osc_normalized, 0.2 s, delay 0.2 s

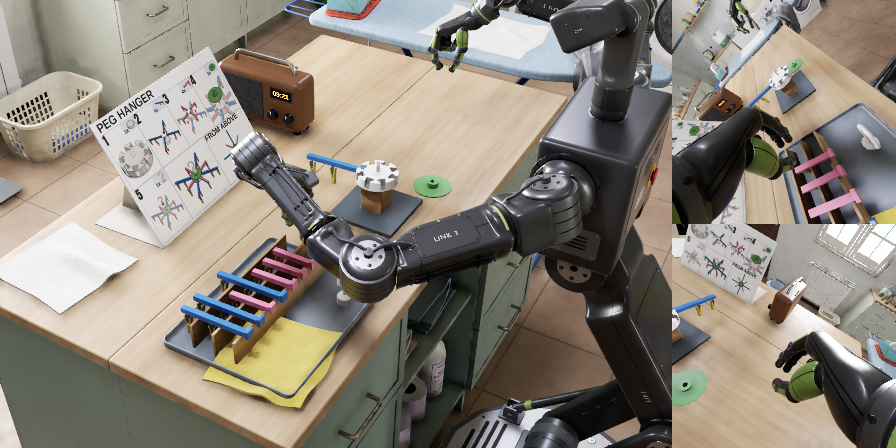R 486 -379 221, 0 26 -97, 99 12 3, 15, tips 15 31 125, 24 62 125, 6 62 125, -10 41 66, -21 39 59. L 517 257 169, 3 -2 -100, -2 100 -2, 19, tips 15 -30 125, 24 -64 125, 6 -64 125, -10 -40 66, -21 -39 59. Base. Camera -228 1393 1162, 40 -69 -60, -87 -50 0

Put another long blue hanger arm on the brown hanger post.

[0.000, 0.000, 0.000, 0.000, 0.000, 0.000, 0.68, 0.000, 0.000, 0.000, 0.000, 0.000, 0.000, 0.000, 0.000, 0.000, 0.000, 0.000, 0.000, 0.000, 0.000, 0.000, -0.021, 0.223, -0.020, -0.002, 0.008, -0.014, 0.60, 0.000, 0.000, 0.000, 0.000, 0.000, 0.000, 0.000, 0.000, 0.000, 0.000, 0.000, 0.000, 0.000, 0.000, 0.000, 0.000, 0.000, 0.000]
